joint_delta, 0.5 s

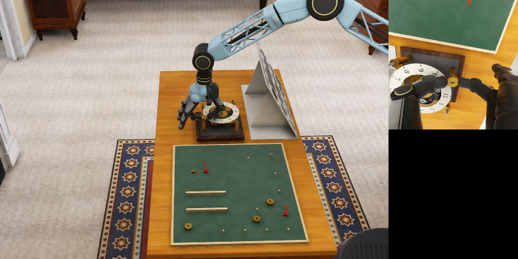R joints 19 63 22 66 -24 55 -15, 893 -113 89, 0 1 -100, 94 35 0, 20, tips 0 -24 157, 30 95 176, 0 19 160, -30 94 176. Torso joints 606. Camera 600 1388 1205, 17 -78 -61, -98 -21 -1

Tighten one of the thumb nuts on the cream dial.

R446486396501611482955485t500505498i500499500m500491495r500500500
